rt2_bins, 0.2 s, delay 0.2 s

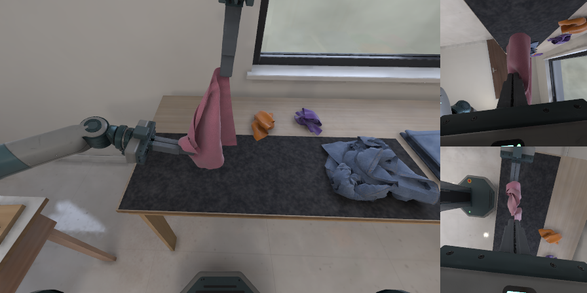R 497 -11 465, 1 8 -100, 100 -3 0, 2. L 485 88 222, -2 -97 -25, 100 -2 0, 2. Base. Head 0 49. Camera 133 2 641, 66 0 -75, 0 -100 0

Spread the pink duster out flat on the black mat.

0 128 128 128 128 128 128 255 128 128 128 128 128 128 255 128 128 128 128 128
